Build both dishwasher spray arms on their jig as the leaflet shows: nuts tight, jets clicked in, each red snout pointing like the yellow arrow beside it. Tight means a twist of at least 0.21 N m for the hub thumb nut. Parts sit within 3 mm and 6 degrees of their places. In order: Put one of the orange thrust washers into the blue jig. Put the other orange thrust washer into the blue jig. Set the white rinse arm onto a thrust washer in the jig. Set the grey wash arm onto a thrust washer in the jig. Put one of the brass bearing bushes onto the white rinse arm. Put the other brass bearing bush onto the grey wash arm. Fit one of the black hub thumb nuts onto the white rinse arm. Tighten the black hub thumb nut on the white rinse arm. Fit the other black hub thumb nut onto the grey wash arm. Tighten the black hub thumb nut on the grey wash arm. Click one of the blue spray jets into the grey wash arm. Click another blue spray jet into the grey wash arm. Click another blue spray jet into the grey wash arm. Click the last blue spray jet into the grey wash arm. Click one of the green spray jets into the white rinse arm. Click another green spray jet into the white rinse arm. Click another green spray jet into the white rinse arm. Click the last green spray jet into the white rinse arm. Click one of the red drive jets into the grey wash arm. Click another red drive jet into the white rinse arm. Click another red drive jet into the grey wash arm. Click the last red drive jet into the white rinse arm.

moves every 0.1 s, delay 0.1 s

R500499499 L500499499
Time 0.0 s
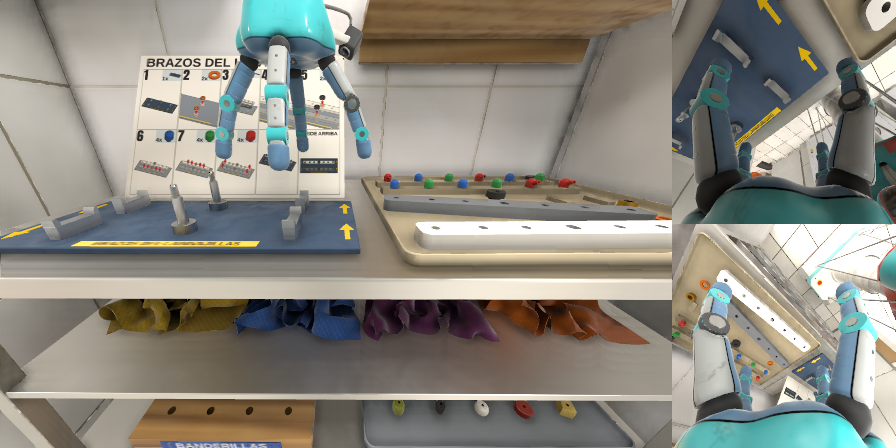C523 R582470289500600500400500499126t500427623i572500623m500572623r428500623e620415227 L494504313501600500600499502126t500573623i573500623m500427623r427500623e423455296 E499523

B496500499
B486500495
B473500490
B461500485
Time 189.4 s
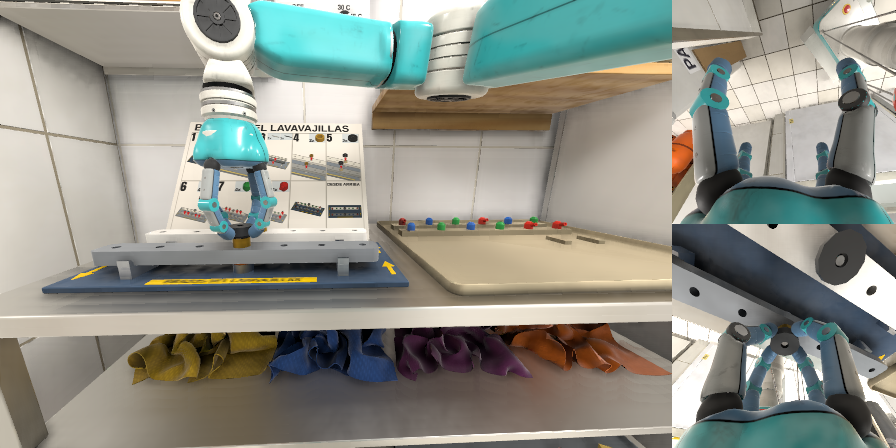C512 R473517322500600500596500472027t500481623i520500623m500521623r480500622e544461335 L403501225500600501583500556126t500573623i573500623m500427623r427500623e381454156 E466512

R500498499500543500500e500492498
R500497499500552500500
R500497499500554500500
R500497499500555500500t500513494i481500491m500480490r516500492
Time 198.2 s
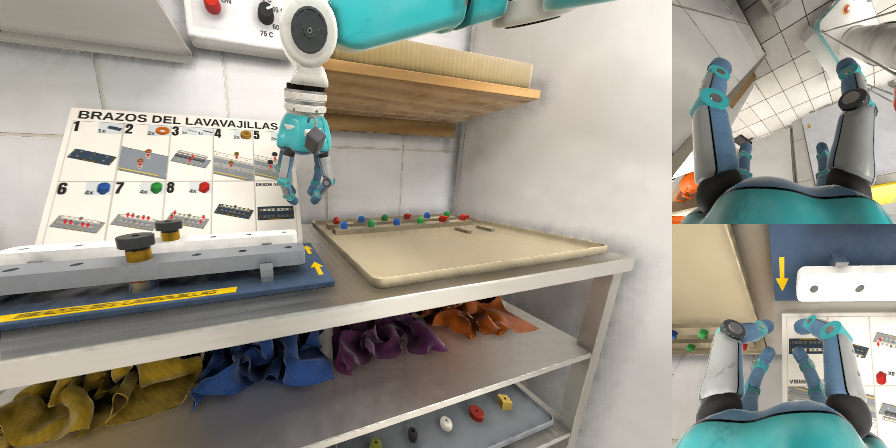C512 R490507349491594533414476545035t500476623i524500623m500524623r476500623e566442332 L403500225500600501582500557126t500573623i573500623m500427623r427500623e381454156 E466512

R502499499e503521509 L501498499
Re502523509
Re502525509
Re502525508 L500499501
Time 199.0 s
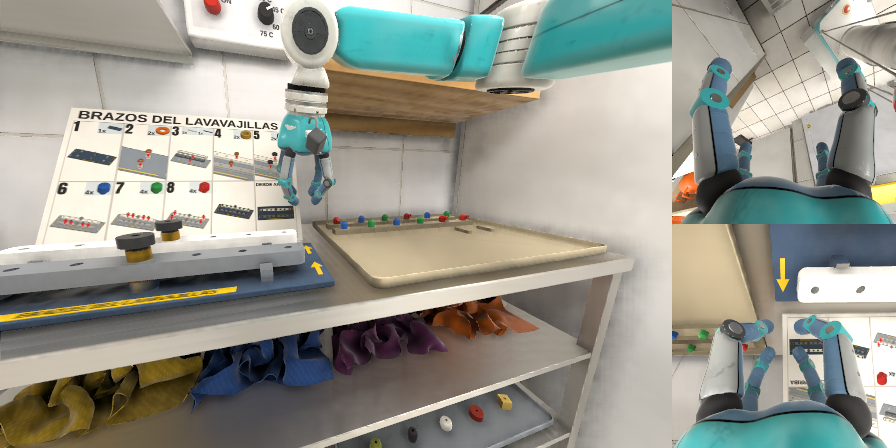C512 R490508349491594533414476545035t500476623i524500623m500524623r476500623e568458337 L403500226500600501583500556126t500573623i573500623m500427623r427500623e380454156 E466512

hold
hold
R505498504501504499500
R509498509502508497500
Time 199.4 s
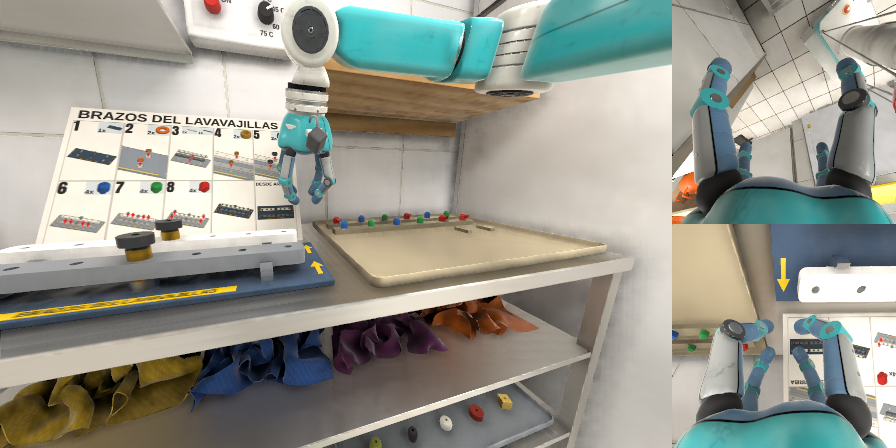C512 R491508349491594533414476545035t500476623i524500623m500524623r476500623e568458337 L403500226500600501583500557126t500573623i573500623m500427623r427500623e381454156 E466512

R513498513504511495500
R515500514506512493500
R517505517509511493500
R518512521512508493500
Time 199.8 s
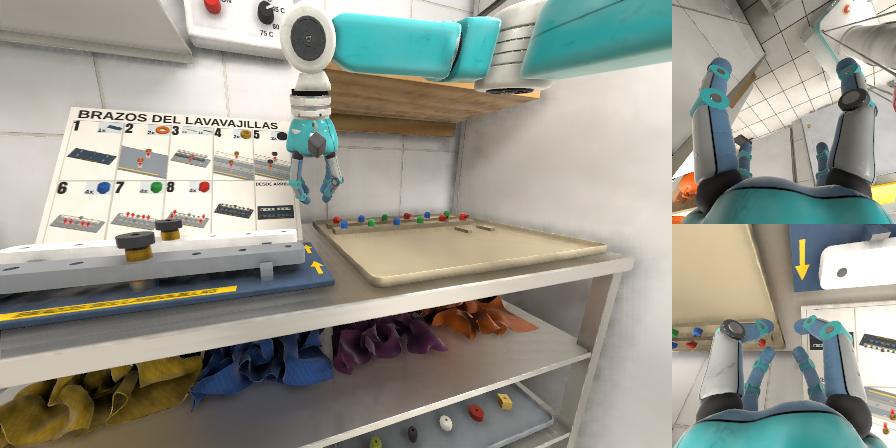C512 R496508354503592539420479556035t500476623i524500623m500524623r476500623e567458337 L403500226500600501583500557126t500573623i573500623m500427623r427500623e381454156 E466512

R520521525510503495500
R520527528506499498500
R516521527500494502500
R511512524495490505500
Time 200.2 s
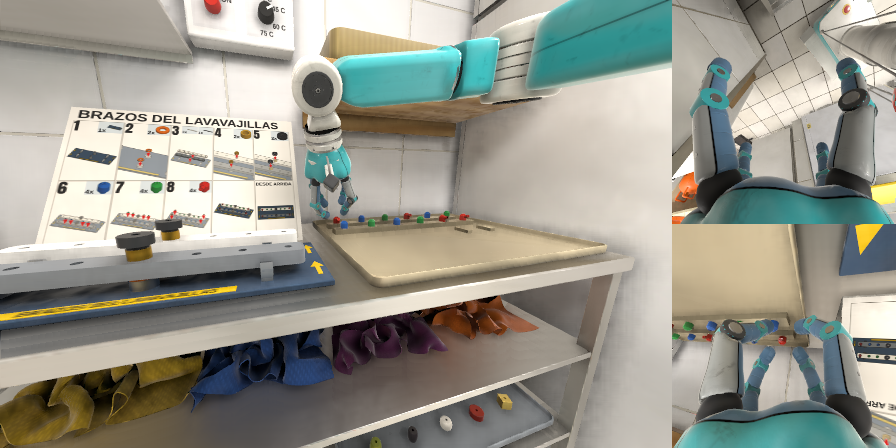C512 R505518367511586550421477557035t500476623i524500623m500524623r476500623e573463338 L403500226500600501583500556126t500573623i573500623m500427623r427500623e381454156 E466512

R508504521492488507500
R506501519491488507500
R505499517491491506500
R505498514491494504500
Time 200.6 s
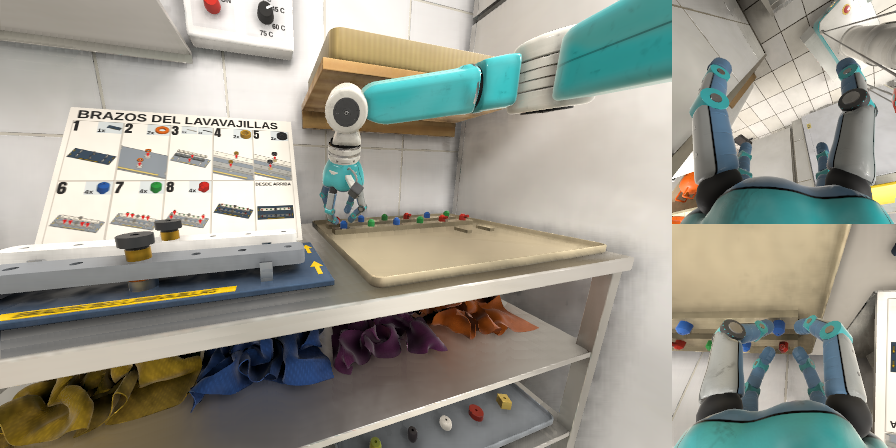C512 R508521376495592540415475546035t500476623i524500623m500524623r476500623e581465337 L403500226500600501583500557126t500573623i573500623m500427623r427500623e380454156 E466512

R503498508494497503500
hold
hold
L501499498
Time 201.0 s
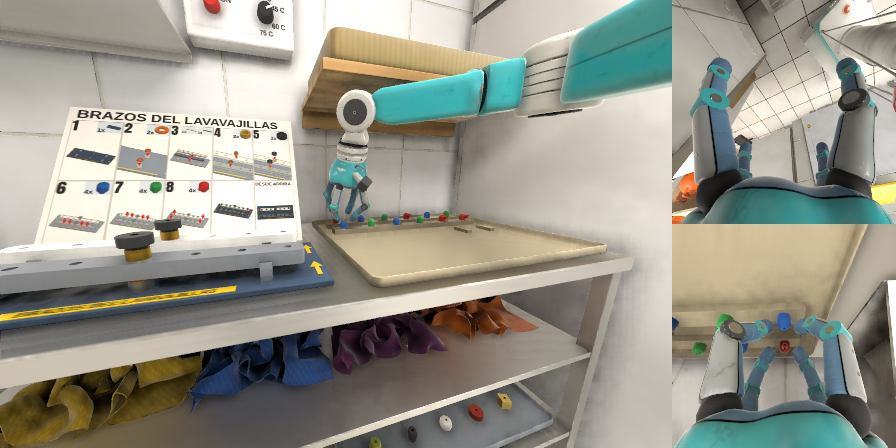C512 R509521379490594533414475544035t500476623i524500623m500524623r476500623e582466337 L403500226500600501582500557126t500573623i573500623m500427623r427500623e381454156 E466512

hold
R500498499499500499500 L500498499
R500500499494500498500
R500502499488500496500e488499502
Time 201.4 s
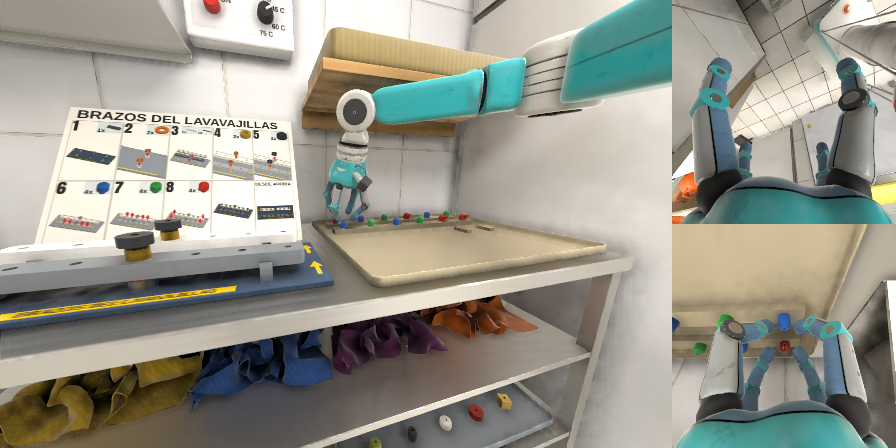C512 R509521379491595531414477545035t500476623i524500623m500524623r476500623e581466337 L403500225500600501583500556126t500573623i573500623m500427623r427500623e381454156 E466512

R501503499484499495500
R500503498484500495500
R500507498485500496500
R500508500488500497500
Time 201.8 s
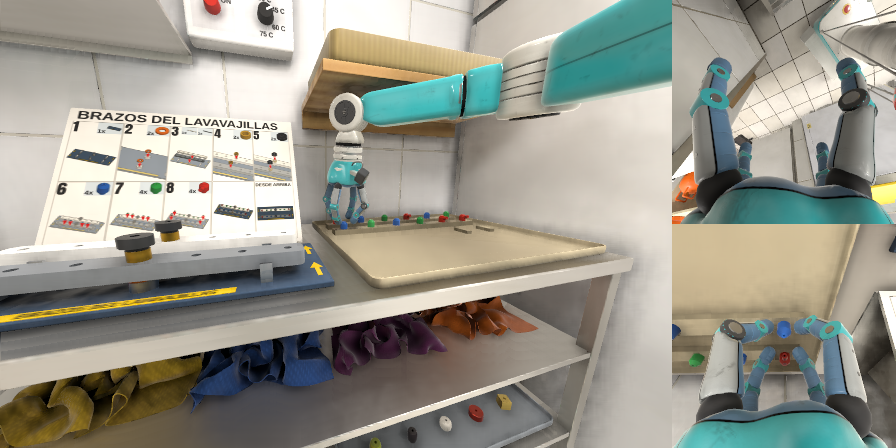C512 R509524378498600509413494548035t500476623i524500623m500524623r476500623e573468339 L403501225500600501583500557126t500573623i573500623m500427623r427500623e381454156 E466512

R501505500493500498500
hold
hold
Rt500504500i496500500m500496500r504500500
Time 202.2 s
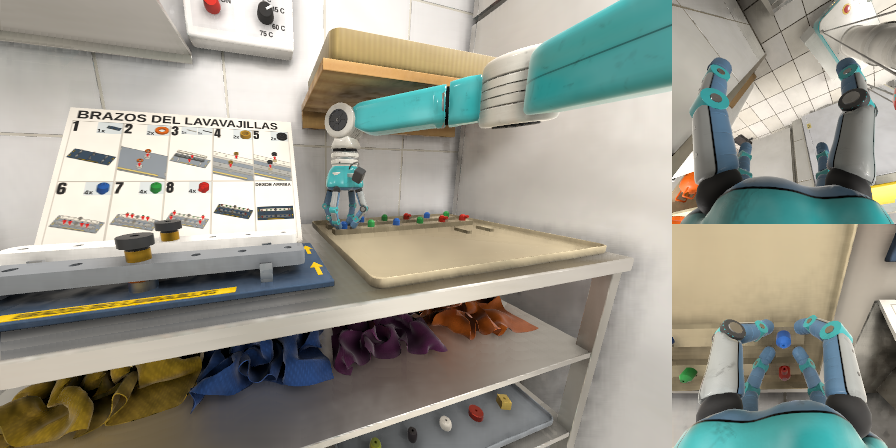C512 R509526378500600500412500548035t500476623i524500623m500524623r476500623e570469339 L403501225500600501583500557126t500573623i573500623m500427623r427500623e381454156 E466512

Ri495500500m500495500r505500500
Rt500504500i495500500m500495500r505500500
Rt500504500i495500500m500495500r505500500
Rt500504500i495500500m500495500r505500500
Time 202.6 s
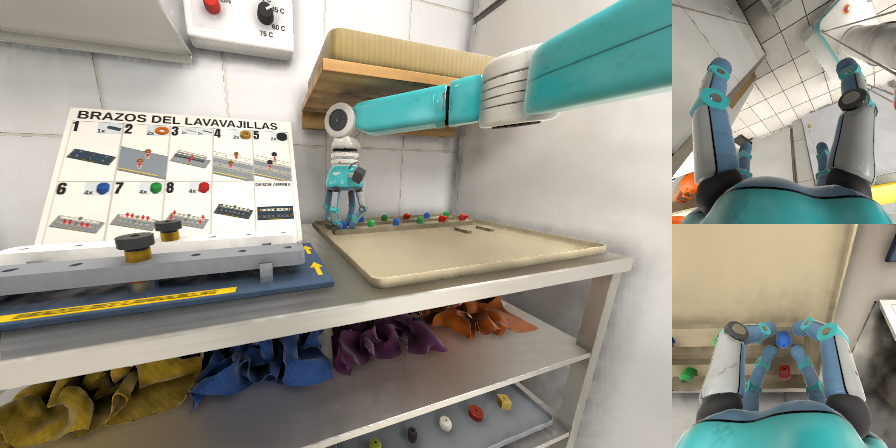C512 R509526378500600500412500548027t500480623i520500623m500520623r480500623e570469339 L403501225500600501583500557126t500573623i573500623m500427623r427500623e381454156 E466512

Rt500504500i495500500m500495500r505500500
Rt500504500i495500500m500495500r505500500
Rt500504500i494500500m500495500r506500500
Rt500504500i494500500m500495500r506500500
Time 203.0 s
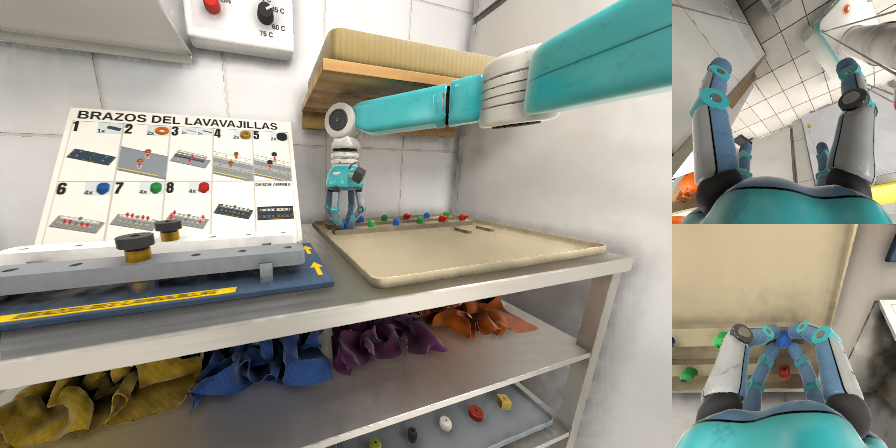C512 R509526378500600500412500548017t500485623i515500623m500515623r485500623e570469339 L403501225500600501583500557126t500573623i573500623m500427623r427500623e381454156 E466512

Ri499500499m500499499r501500499
Rt500504497i491500495m500491495r509500495
Rt500509494i484500490m500484490r517500490
Rt500513492i479500487m500479488r521500487
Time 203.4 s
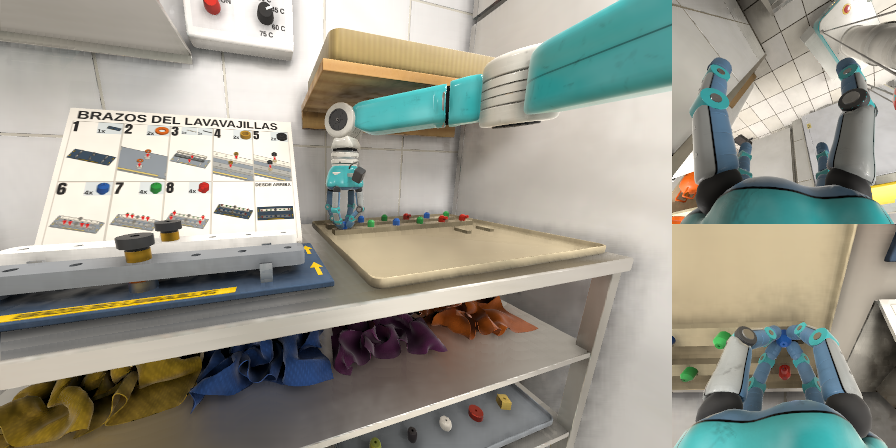C512 R509526378500600500412500548013t500487623i513500624m500513623r487500624e570469339 L403501225500600501583500556126t500573623i573500623m500427623r427500623e381454156 E466512

Rm500481489
Rt500512494
hold
hold
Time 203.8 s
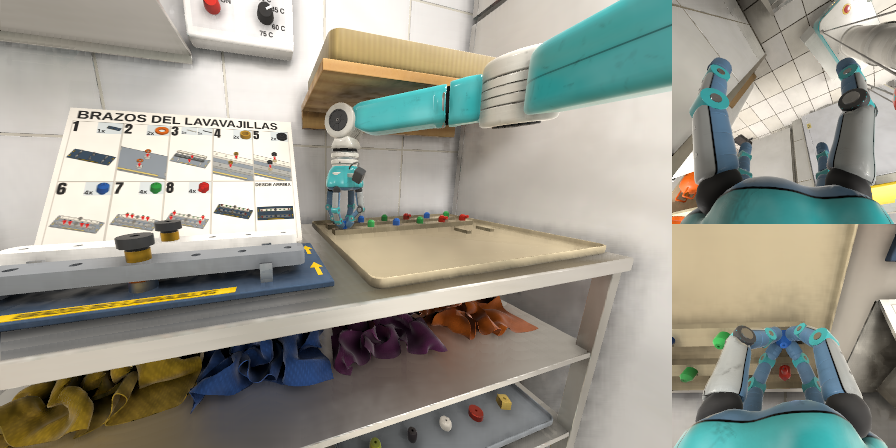C512 R509526378500600500412500548011t500488622i512500623m500512623r488500623e570469339 L403501225500600501583500557126t500573623i573500623m500427623r427500623e381454156 E466512

R500493499
R500488499501500501500
R501489499502500506500
R502494497504500512500
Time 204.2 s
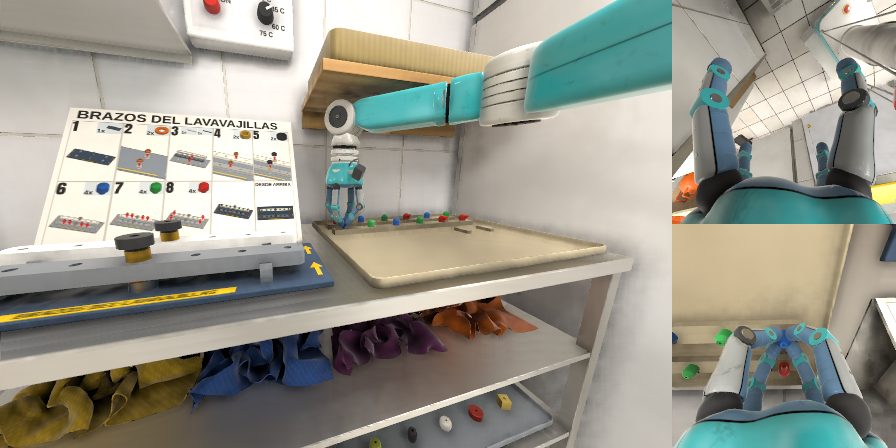C512 R509524378500600500412499548011t500488622i512500623m500512623r488500623e571468339 L403501225500600501583500557126t500573623i573500623m500427623r427500623e381454156 E466512

R503497494505500515500
R502496490507500516500
R500496485509500515500
R499496478510500514500
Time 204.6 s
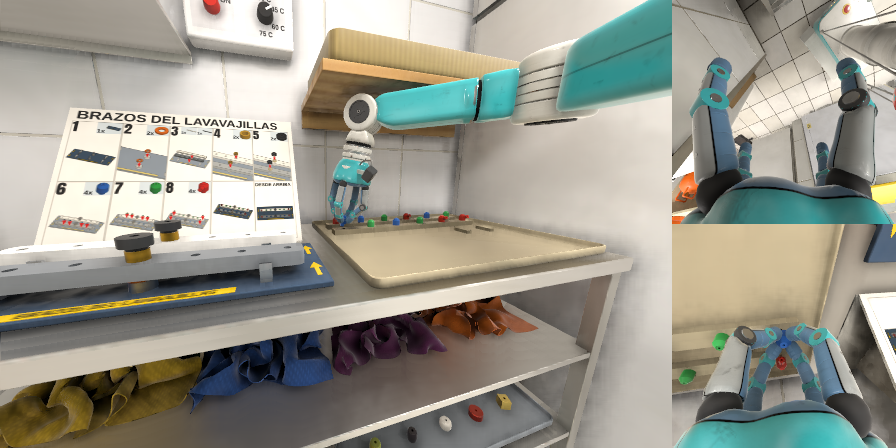C512 R509523375477597510415475547011t500488622i512500623m500512623r488500623e588468336 L403501225500600501583500557126t500573623i573500623m500427623r427500623e381454156 E466512

R496494468511500511500
R492492460511500507500e519490491
R485490456507500501500
R479488456502501495500
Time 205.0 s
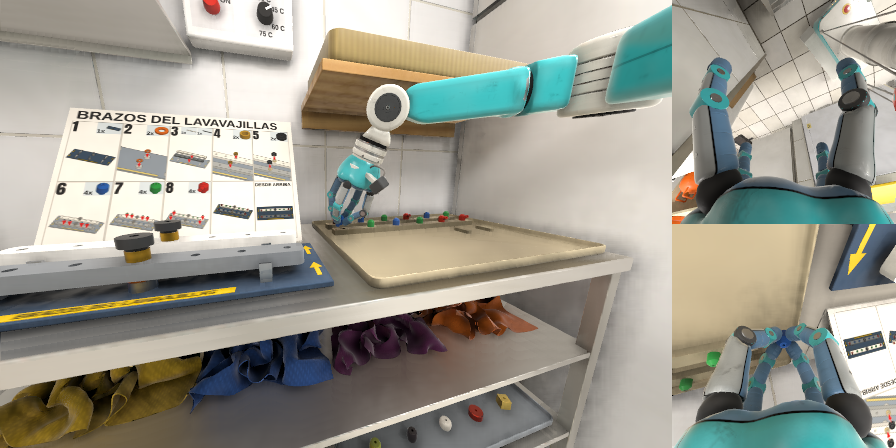C512 R506520361464590525420456541011t500488622i512500623m500512623r488500623e595465333 L403501225500600501583500557126t500573623i573500623m500427623r427500623e381454156 E466512

R474487459497501491500
R470486460493500488500
R469486460491500488500
R470488460491500489500e447490505
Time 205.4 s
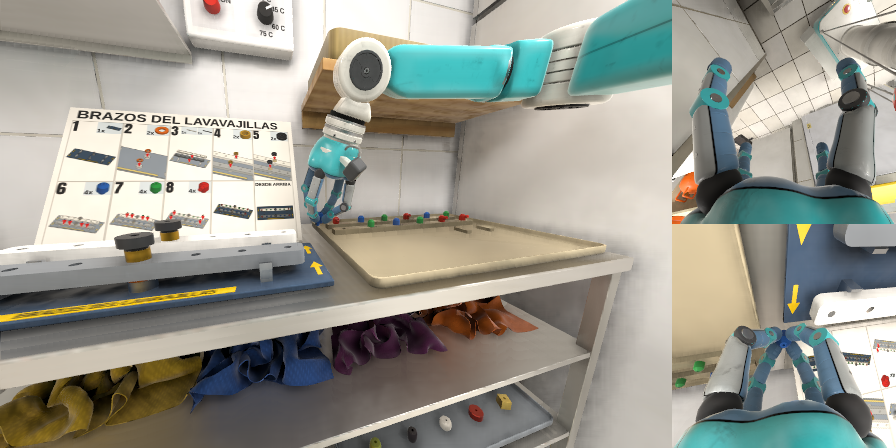C512 R494515343477595520415470544011t500488622i512500623m500512623r488500623e576463337 L403501225500600501583500557126t500573623i573500623m500427623r427500623e381454156 E466512

R470489460491500489500e446490501
R470490460490500488500e444492497
R472495463491500490500
R477501468493500493500
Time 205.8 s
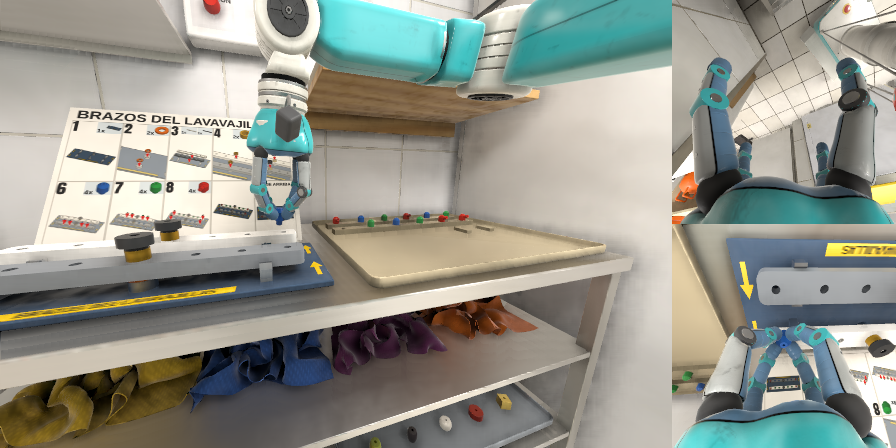C512 R483511327492599508412490547011t500488622i512500623m500512623r488500623e558459337 L403500225500600501583500556126t500573623i573500623m500427623r427500623e381454156 E466512

R484504476495500495500
R491505484497500498500
R496503492
hold
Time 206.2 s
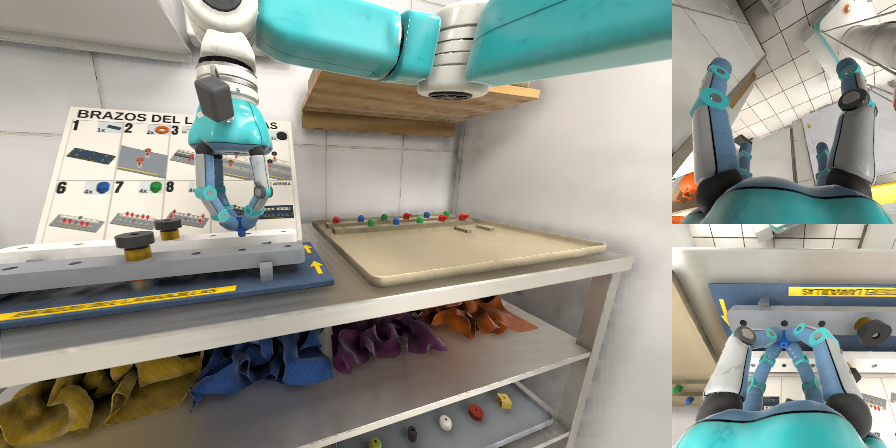C512 R475513316500600500412500547011t500488622i512500623m500512623r488500623e545461335 L403500225500600501583500557126t500573623i573500623m500427623r427500623e381454156 E466512

R500498500500500500500
R500498500
R501499499
R502503500
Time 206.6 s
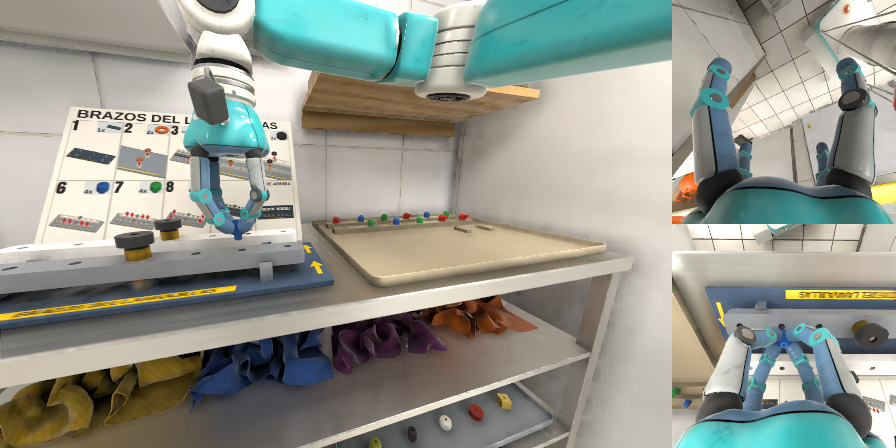C512 R475514316500600500412500547011t500488622i512500623m500512623r488500623e545461335 L403500225500600501583500557126t500573623i573500623m500427623r427500623e381454156 E466512

R503507501500500499500
R502509500
R501507499
R500503499
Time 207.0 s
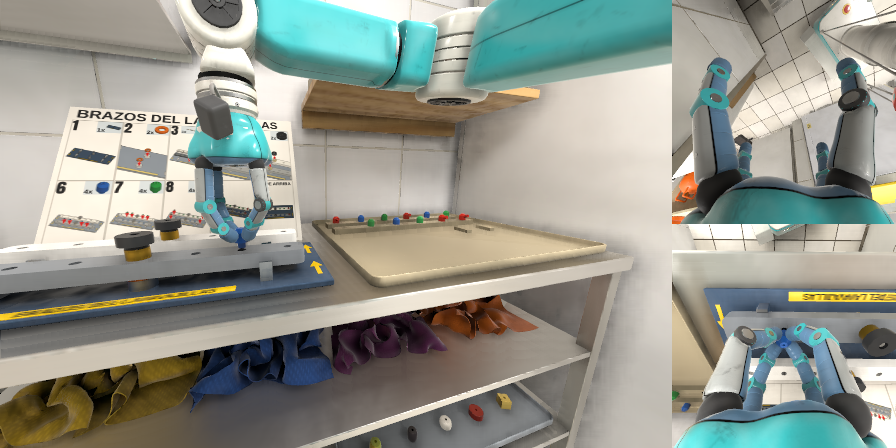C512 R476517316501600500412501547011t500488622i512500623m500512623r488500623e545462336 L403500225500600501583500557126t500573623i573500623m500427623r427500623e381454156 E466512

hold
hold
hold
R501502500
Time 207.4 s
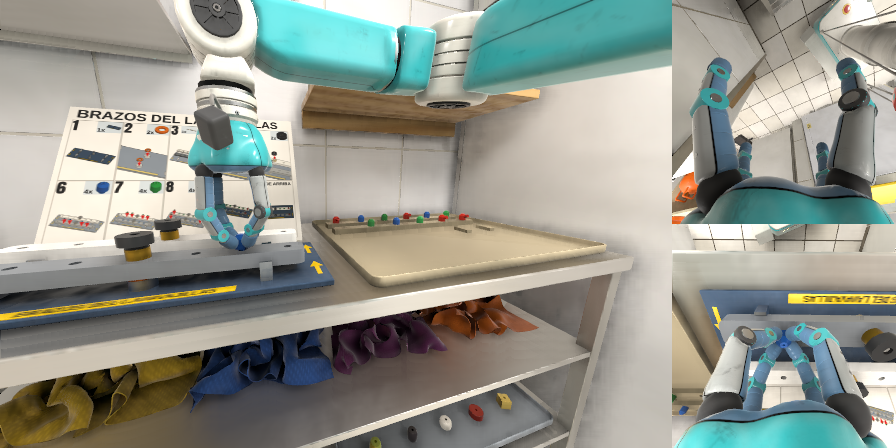C512 R475518316501600500412501547011t500488622i512500623m500512623r488500623e545463336 L403500225500600501583500557126t500573623i573500623m500427623r427500623e381454156 E466512

R501505500
R501504500
Rt500509495i485500492m500486493r515500492
R500501500t500503499i495500498m500495498r505500498
R500499500t500499500i501500500m500501500r499500500
R501497500
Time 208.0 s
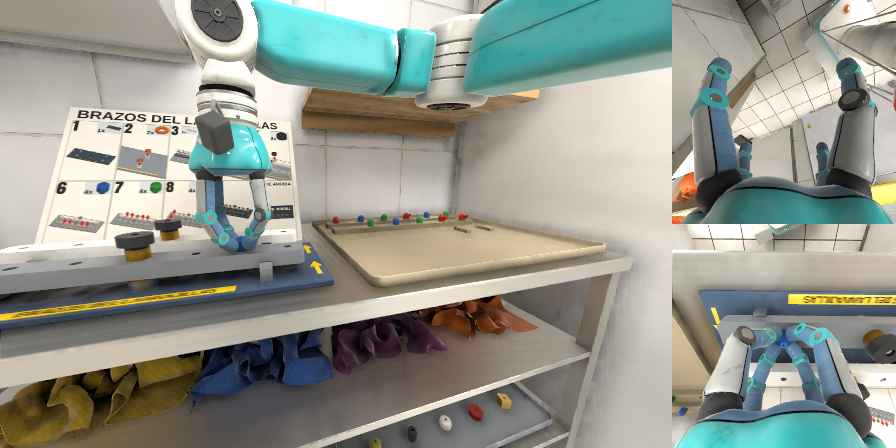C512 R475519316501600500412501547013t500487623i513500623m500513623r487500623e545464336 L403500225500600501583500557126t500573623i573500623m500427623r427500623e381454156 E466512

R501496500
R500495499
R500494499
Ri498500499m500498499
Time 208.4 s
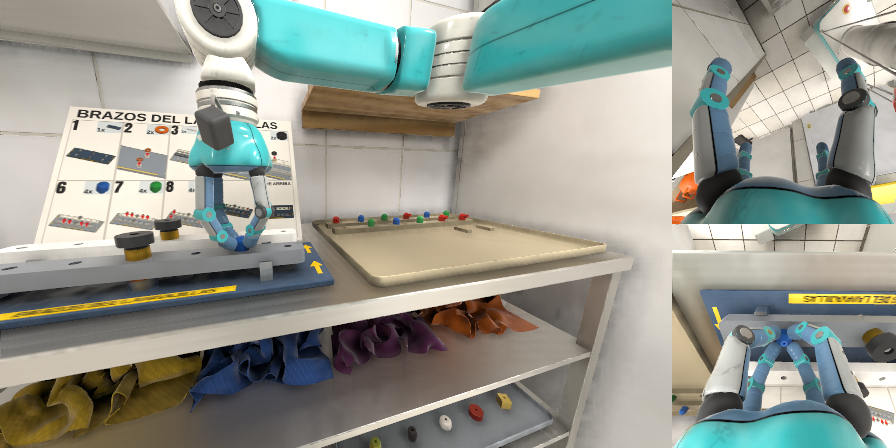C512 R475518316501600500412501547015t500486623i514500623m500514623r486500623e545463336 L403500225500600501583500557126t500573623i573500623m500427623r427500623e381454156 E466512

Rr502500499
Ri499500500m500499500
Rr501500500
R501497500t500496500i504500500m500504500r496500500
R501494500t500490500i512500500m500510500r488500500
R500491499i511500500m500510500r489500500
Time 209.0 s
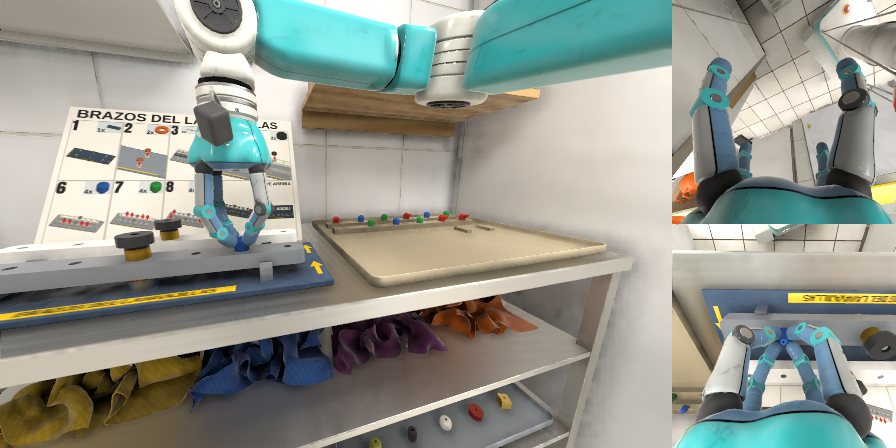C512 R476517316501600500412501547017t500484622i515500623m500515623r485500623e545463336 L403500225500600501583500557126t500573623i573500623m500427623r427500623e381454156 E466512

R500489499r493500500
R500489499i503500500
R501493499m500502500
hold
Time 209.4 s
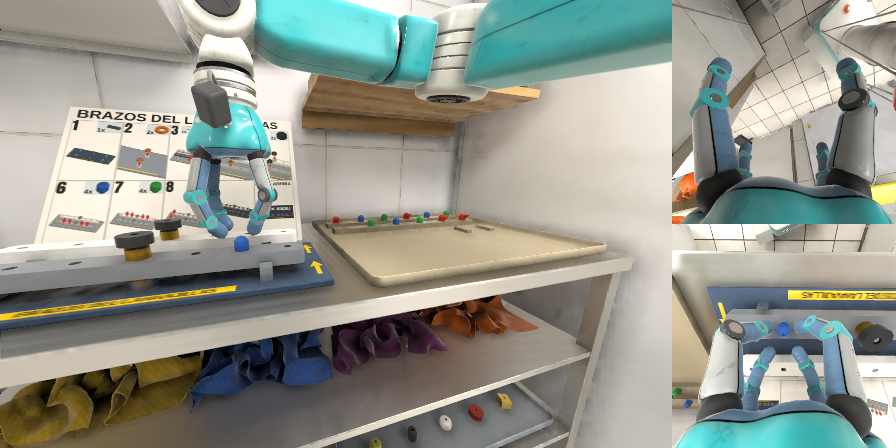C512 R475513316501600500412501547034t500476623i524500623m500523623r476500623e545461335 L403500225500600501583500557126t500573623i573500623m500427623r427500623e381454156 E466512

hold
hold
hold
Re497515502
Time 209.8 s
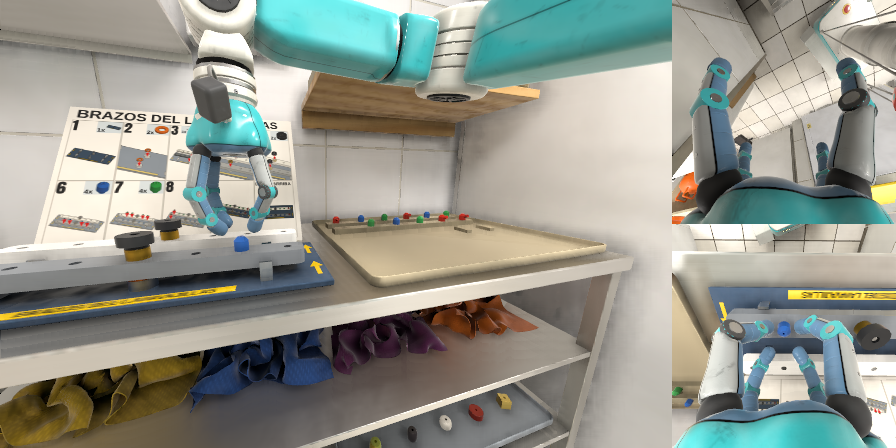C512 R476513316501600500412501547034t500476623i524500623m500524623r476500623e545461335 L403500225500600501583500557126t500573623i573500623m500427623r427500623e381454156 E466512

Re496527504
Re496531503
Re495528501 Le500500500
Re493528499
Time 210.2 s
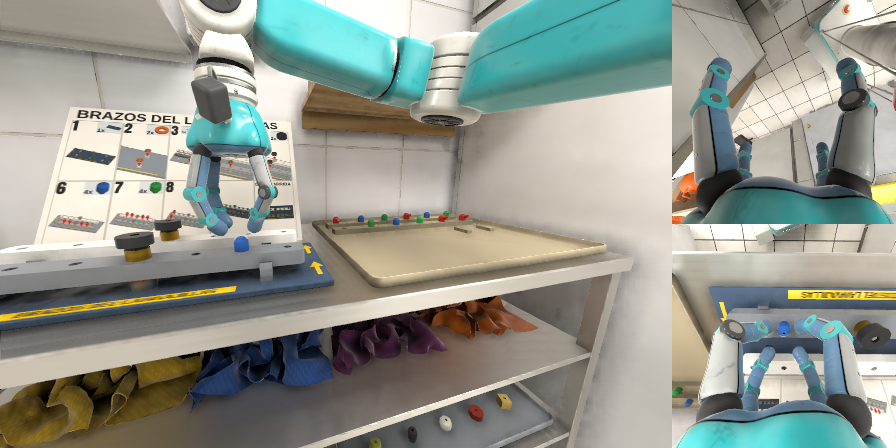C512 R475513316501600500412501547034t500476623i524500623m500524623r476500623e544470336 L403500225500600501583500556126t500573623i573500623m500427623r427500623e381454156 E466512

Re496519499
hold
hold
R500497500
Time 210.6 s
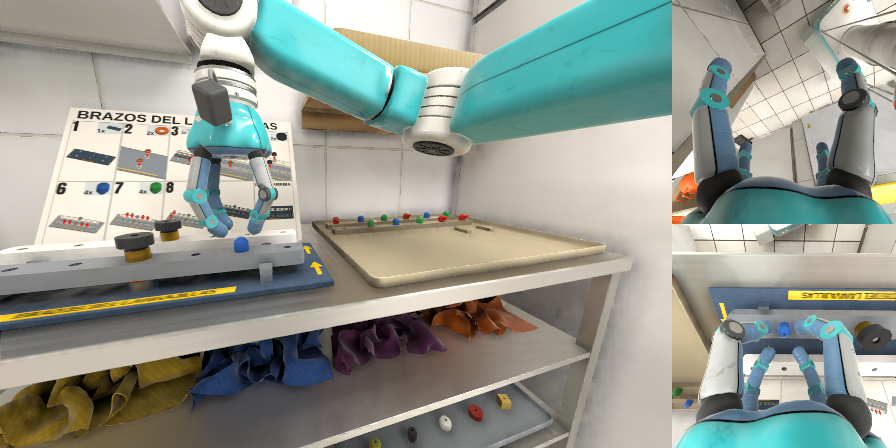C512 R476514316501600500412501547034t500476623i524500623m500524623r476500623e542478336 L403501225500600500583500556126t500573623i573500623m500427623r427500623e381454156 E466512

hold
hold
R504496503501499501500e507495502
R508494509501498503500e515488504
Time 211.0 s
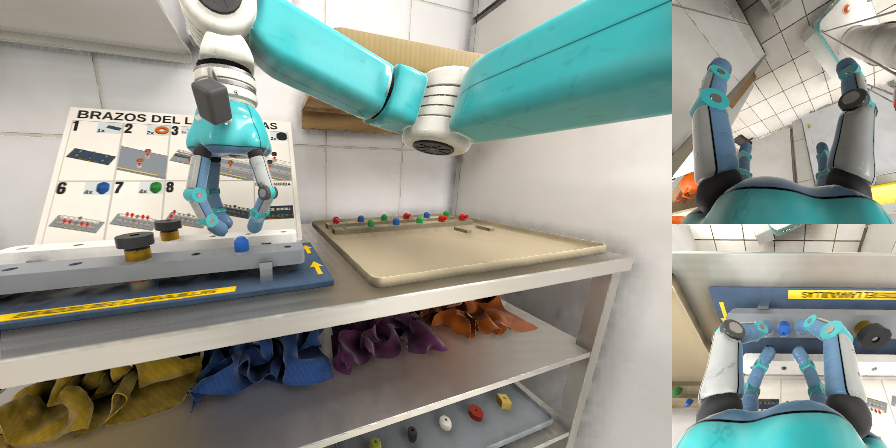C512 R475514316501600500412501547034t500476623i524500623m500524623r476500623e542478336 L403500225500600501583500557126t500573623i573500623m500427623r427500623e381454156 E466512

R516495518503496504500e527482506
R525499527507493503500e536482506
R530503534510491502500
R532508537512490501500
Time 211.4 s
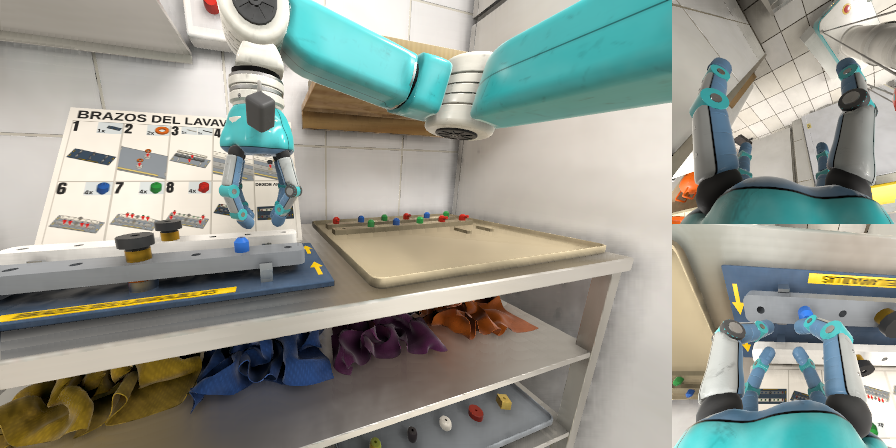C512 R484514326496600508408493539034t500476623i524500623m500524623r476500623e558472339 L403501225500600501583500557126t500573623i573500623m500427623r427500623e381454156 E466512

R532510540513491500500
R529509543514494500500
R527509545514495499500
R524508546514496498500
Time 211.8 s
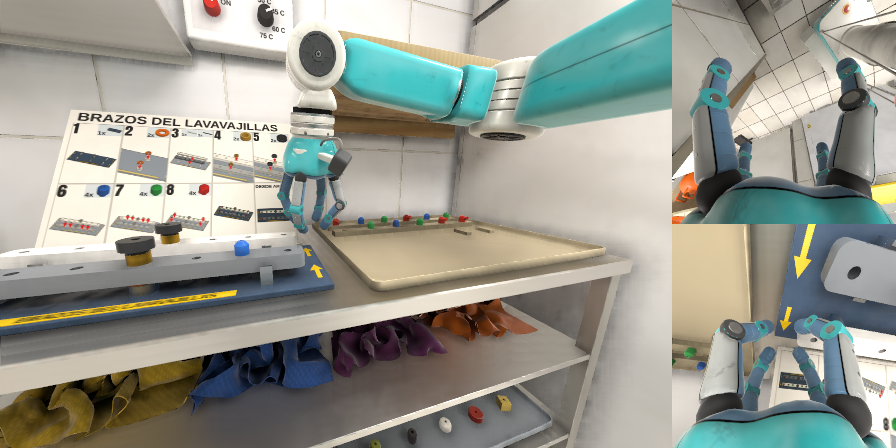C512 R497519345494596526404487526034t500476623i524500623m500524623r476500623e573474339 L403502225500600501583500556126t500573623i573500623m500427623r427500623e381454156 E466512

R522506549514497498500
R520503549514498498500
R521501549513502499500
R521498548511507500500
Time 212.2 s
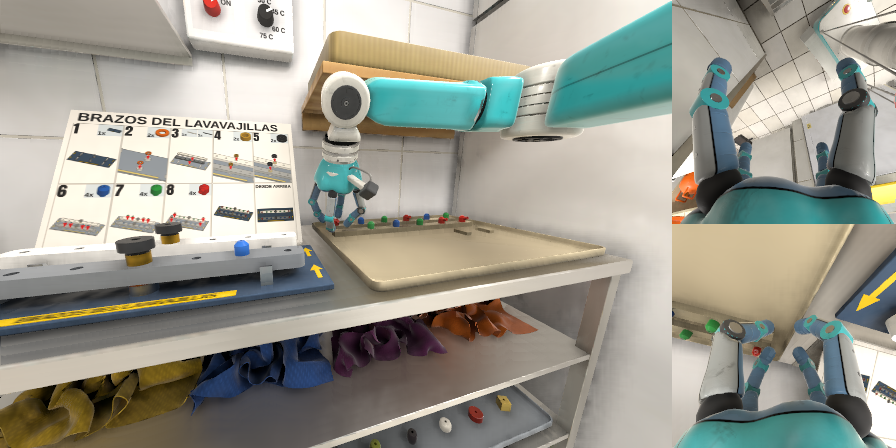C512 R505522364495590543403485520034t500476623i524500623m500524623r476500623e580474338 L403502225500600501583500556126t500573623i573500623m500427623r427500623e381454156 E466512

R522495547507511503500
R522494546502514506500
R522495541496512508500
R519498533489508509500
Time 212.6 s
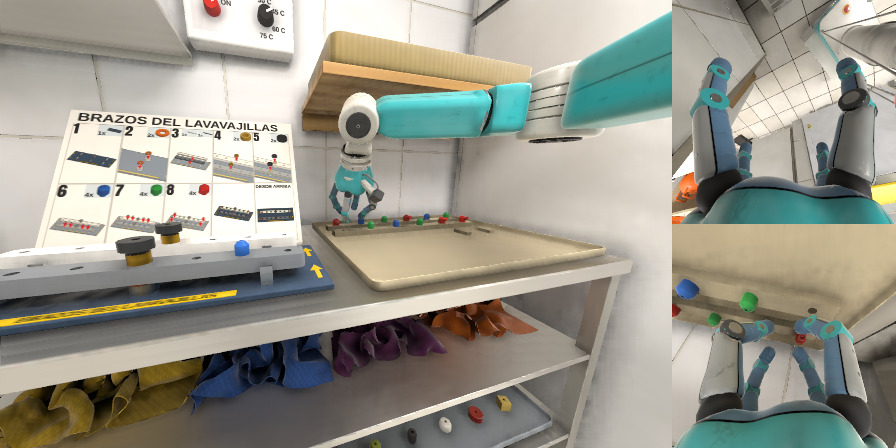C512 R515521386499585552408479532034t500476623i524500623m500524623r476500623e585475337 L403502225500600501583500557126t500573623i573500623m500427623r427500623e381454156 E466512

R514501525486504509500
R509501517487501507500
R505500509491500504500
R502499502
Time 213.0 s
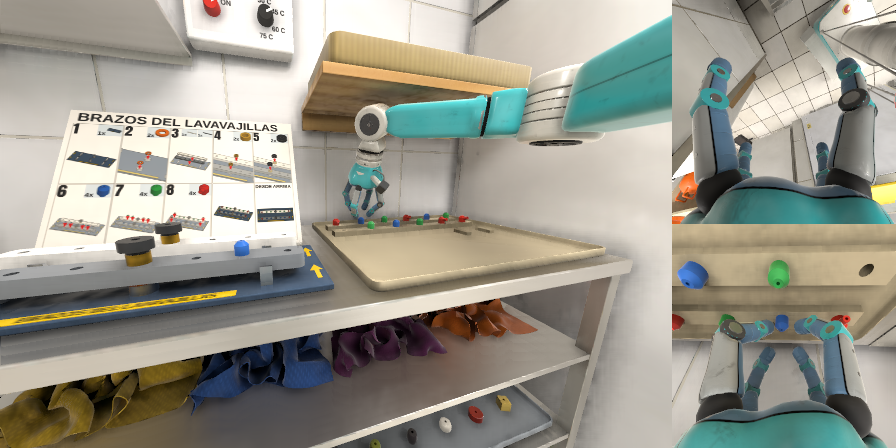C512 R521522398491594534414476544034t500476623i524500623m500524623r476500623e584476337 L403502225500600501583500557126t500573623i573500623m500427623r427500623e381454156 E466512

hold
hold
R501501501494500498500
R501503501487500496500
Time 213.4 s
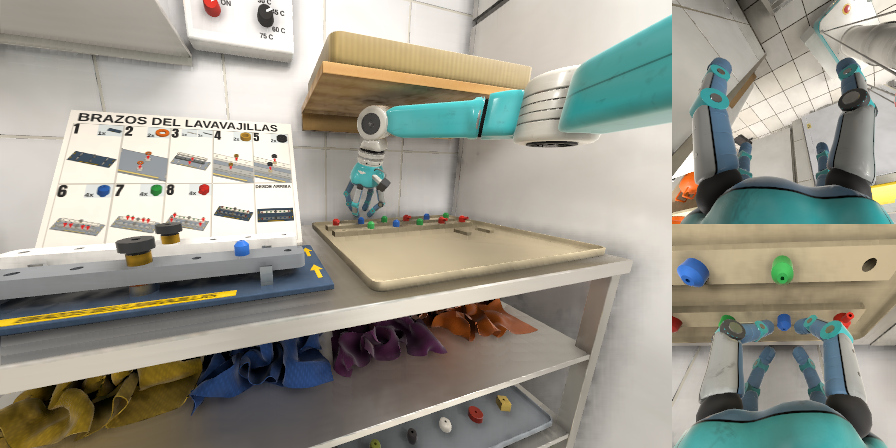C512 R521522398491594533414476544034t500476623i524500623m500524623r476500623e584476337 L403502225500600501582500557126t500573623i573500623m500427623r427500623e381454156 E466512

R499504500484500496500
R499505500484500496500
R500507500486500496500
R500508500488500496500
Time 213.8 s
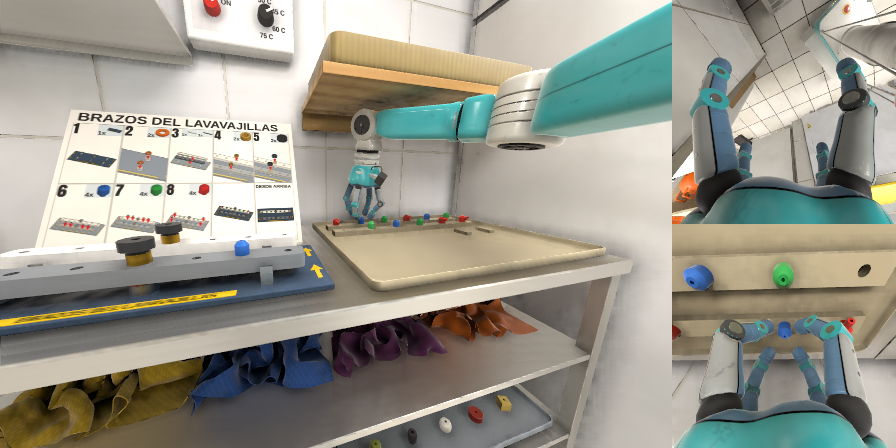C512 R521525398497600509413493548034t500476623i524500623m500524623r476500623e570477339 L403502225500600501583500557126t500573623i573500623m500427623r427500623e381454156 E466512

R500504500
R500500499498500499500
hold
Rt500503500i496500500m500497500r504500500
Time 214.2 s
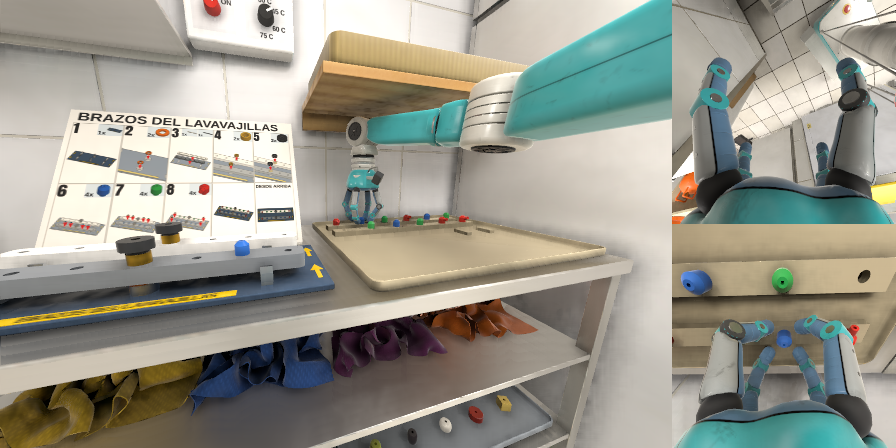C512 R521528398500600500412500548034t500476623i524500623m500524623r476500623e564478340 L403502225500600501583500557126t500573623i573500623m500427623r427500623e381454156 E466512

Ri495500500m500496500
Rt500504500m500496500r505500500
Rt500504501i495500500m500496500r505500500
Ri495500500m500496500r505500500
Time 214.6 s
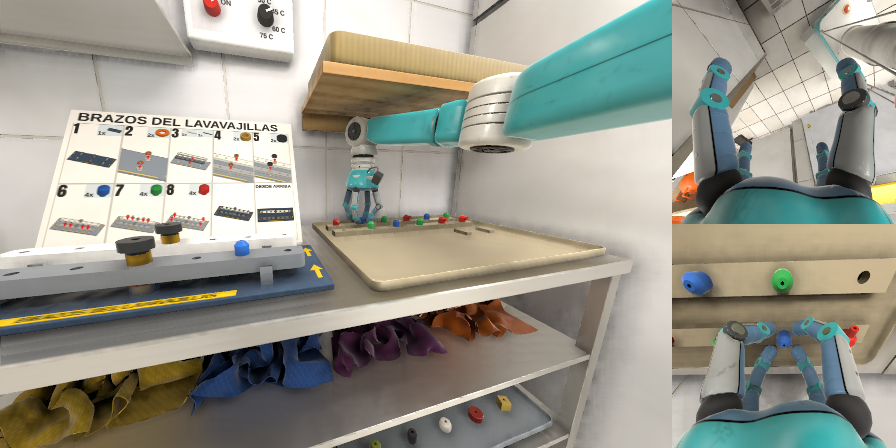C512 R521528398500600500412500548027t500480623i520500623m500520623r480500623e565478340 L403502225500600501583500557126t500573623i573500623m500427623r427500623e381454156 E466512

Rt500504500i495500500m500496500r505500500
Rt500505500i495500500m500495500r505500500
Rt500505500i495500500m500495500r505500500
Rt500505500i495500500m500495500r505500500
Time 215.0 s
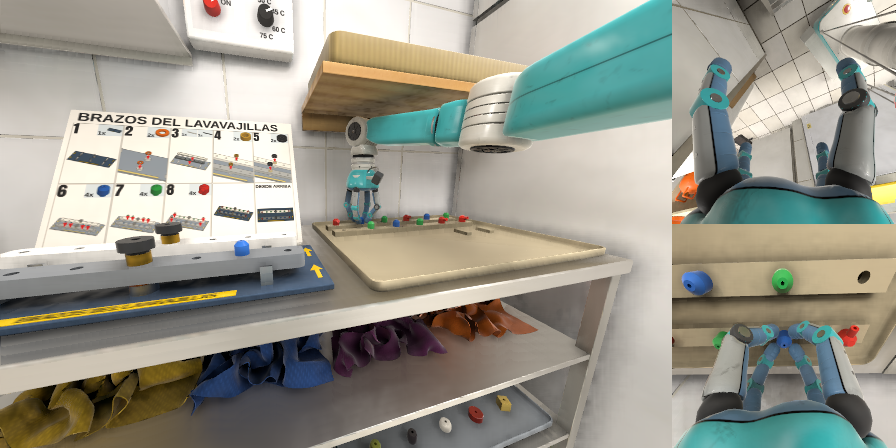C512 R521528398500600500413500548019t500484623i515500623m500516623r485500623e565478340 L403502225500600501583500557126t500573623i573500623m500427623r427500623e381454156 E466512

Rt500505500i499500500m500495500r501500500
Rt500503498i494500497m500496498r505500497
Rt500508495i487500493m500488493r513500493
Rt500513492i480500488m500482488r520500488
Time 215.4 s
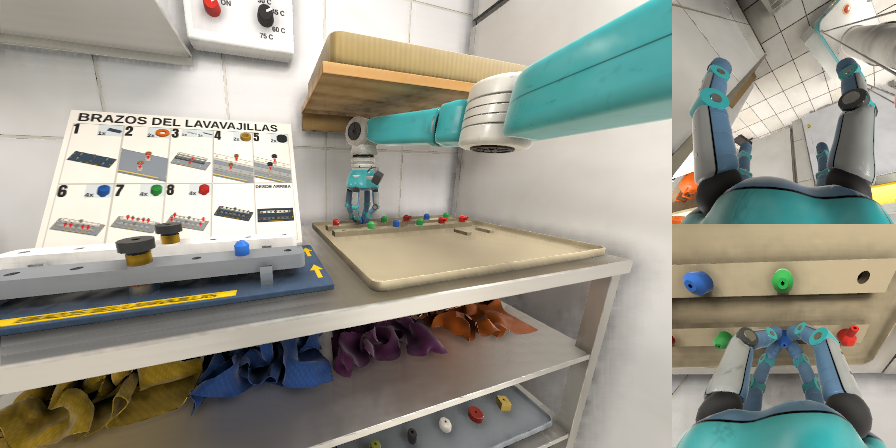C512 R521527398500600500413500548013t500487624i513500624m500514624r487500623e565478340 L403502225500600501583500557126t500573623i573500623m500427623r427500623e381454156 E466512

Rt500513492i480500487m500481488r520500488
Ri480500488m500482489
hold
hold
R500492499
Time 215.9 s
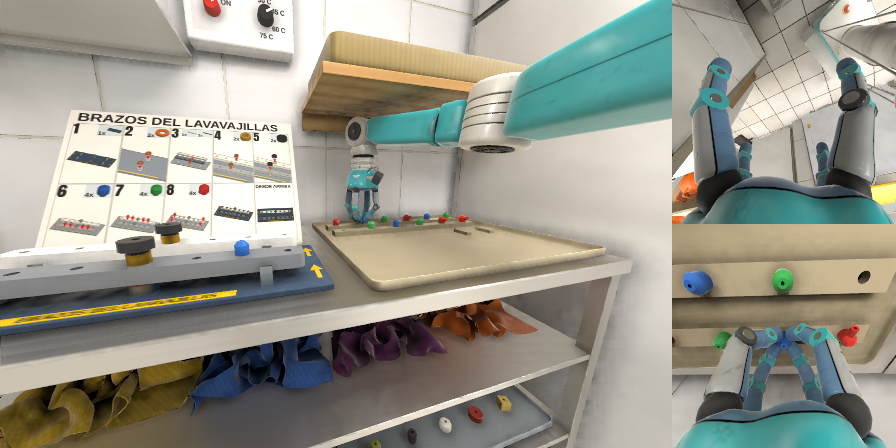C512 R521528398500600500413500548011t500488623i512500623m500512622r488500623e565478340 L403502225500600501583500557126t500573623i573500623m500427623r427500623e381454156 E466512

R500487499501500501500
R500489499506499505500
R500495497510498509500
R499496494513496511500
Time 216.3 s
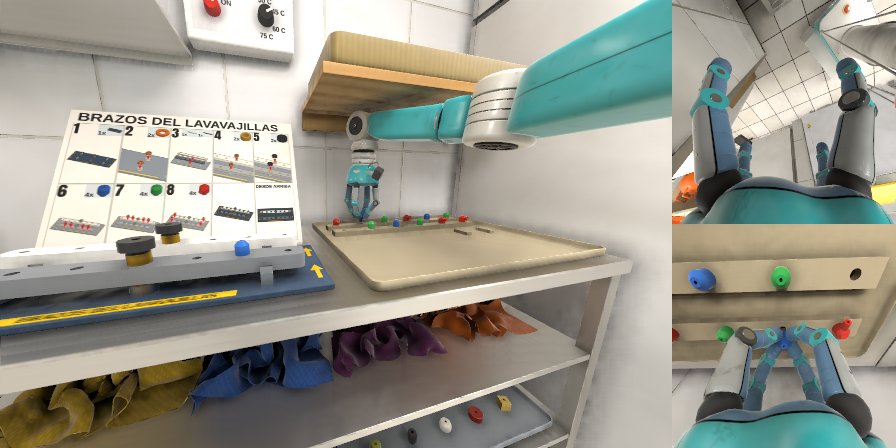C512 R521524398497600504412496548011t500488623i512500623m500512622r488500623e568477340 L403502225500600501582500557126t500573623i573500623m500427623r427500623e381454156 E466512

R495495491514494510500
R492496487514492508500
R490496485514491506500
R488496482514490504500e521497494
